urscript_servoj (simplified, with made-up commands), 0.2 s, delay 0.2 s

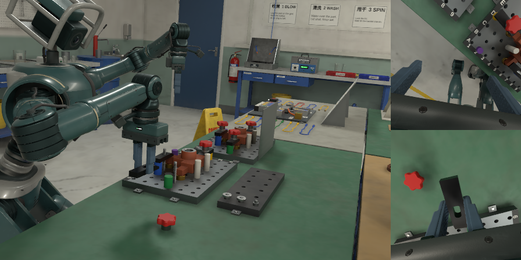R joints 95 75 -77 128 -78 103 -3, 335 -302 126, 0 -1 -100, -84 55 -1, 26. L joints 112 46 -78 96 -70 115 -124, 424 225 263, 0 0 -100, 0 -100 0, 110. Torso joints 272. Base. Camera 376 -1268 467, 8 97 -24, 100 -7 7
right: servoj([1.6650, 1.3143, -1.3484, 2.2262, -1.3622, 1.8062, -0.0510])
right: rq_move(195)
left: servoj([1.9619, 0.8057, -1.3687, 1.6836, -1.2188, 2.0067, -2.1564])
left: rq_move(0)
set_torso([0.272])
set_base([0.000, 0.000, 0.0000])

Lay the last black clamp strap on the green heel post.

right: servoj([1.6545, 0.9898, -1.3507, 2.1090, -1.3837, 1.7903, 0.1038])
right: rq_move(255)
left: servoj([1.9623, 0.8060, -1.3681, 1.6823, -1.2176, 2.0075, -2.1570])
set_base([0.000, 0.000, 0.0003])
